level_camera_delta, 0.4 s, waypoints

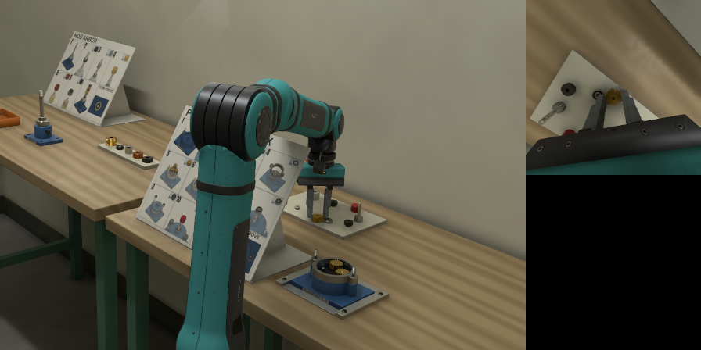R 168 664 1628, 0 99 -11, -100 -1 -9, 28. Base. Camera 696, 2 33 94, 100 -5 0

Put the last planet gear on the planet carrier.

R501477498501500499494 B500500500
